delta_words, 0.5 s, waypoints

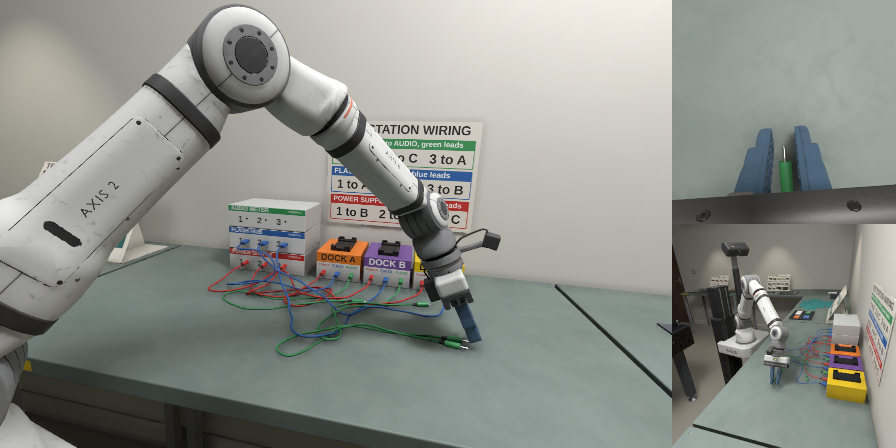R 251 297 558, 44 89 -12, -23 -1 -97, 17. Base. Camera 324, 1 20 98, 100 -4 0

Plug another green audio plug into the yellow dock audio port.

R right 2 down 11 near 1 tipaway 0 B500500500
